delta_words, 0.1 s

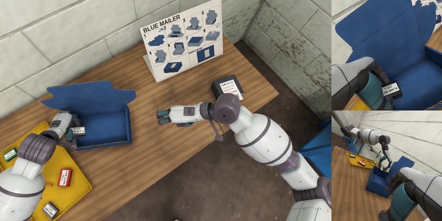R 19 805 229, -34 94 4, -93 -34 9, 59, tips 21 18 153, 30 98 154, 6 98 154. L -402 856 212, 0 100 0, 15 0 -99, 40, tips 22 -25 153, 30 -86 154, 6 -86 155. Base. Camera 978, 0 94 33, 100 0 0

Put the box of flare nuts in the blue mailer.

R right 0 tipaway 0 close 1t500501500i500500500m500500500 L right 13 down 27 away 13 tipaway 0 close 15t501486497i500509498m500505499
